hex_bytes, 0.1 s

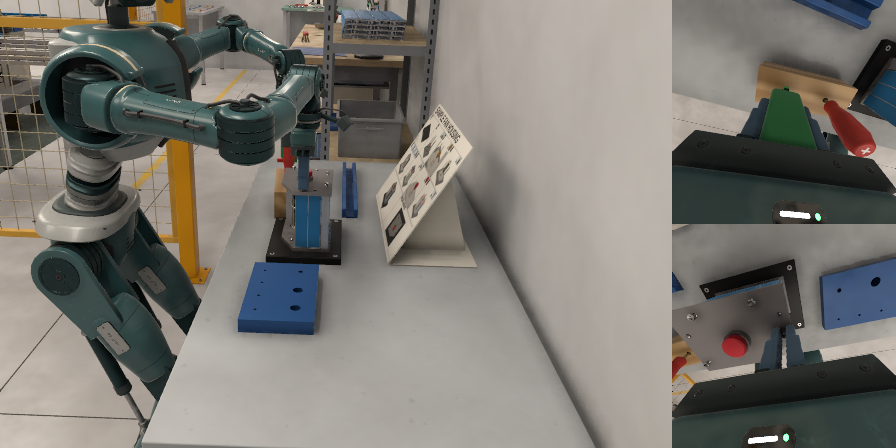R -52 421 1222, 0 100 0, -1 0 -100, 8. L -105 436 1568, 1 100 0, 6 0 -100, 42. Base. Camera 1390, 1 39 92, 100 -4 0

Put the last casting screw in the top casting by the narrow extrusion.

8008008008077FB7FFCD38008017D3800800800B62800800800
